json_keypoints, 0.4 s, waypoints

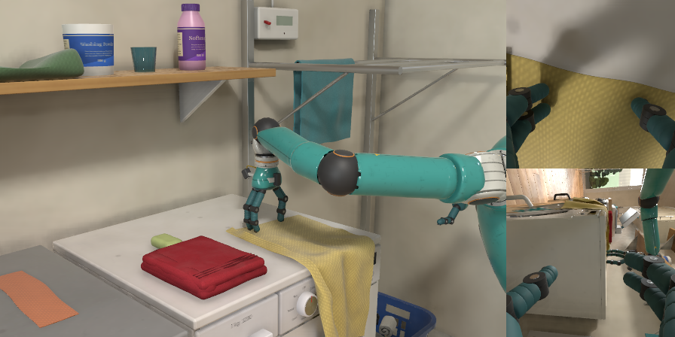R 317 -69 842, 8 99 -13, 1 13 99, 69, tips 0 -44 145, 12 43 147, -12 43 147. L 554 427 867, -1 0 -100, 0 -100 0, 85, tips 0 52 145, 12 -51 147, -12 -51 147. Camera -362 1394 1317, 69 -69 -23, -71 -71 0
{"right": {"points": [307.5, -187.7, 858.6, 317.1, -75.2, 798.3, 317.6, -63.2, 886.6], "thumb": [0.0, -43.6, 145.5], "index": [11.5, 42.6, 146.6], "middle": [-11.5, 42.6, 146.6]}, "left": {"points": [555.2, 427.0, 987.2, 553.8, 374.8, 867.0, 553.8, 480.1, 867.4], "thumb": [0.0, 51.6, 145.4], "index": [11.5, -50.6, 146.6], "middle": [-11.5, -50.8, 146.8]}}

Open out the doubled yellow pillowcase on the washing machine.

{"right": {"points": [307.9, -187.6, 858.5, 317.5, -75.1, 798.2, 318.0, -63.1, 886.6], "thumb": [0.0, -43.8, 145.4]}, "left": {"points": [631.4, 425.1, 984.0, 630.0, 373.3, 863.8, 630.1, 477.9, 864.2], "index": [11.5, -50.5, 146.9], "middle": [-11.5, -50.6, 146.9]}}
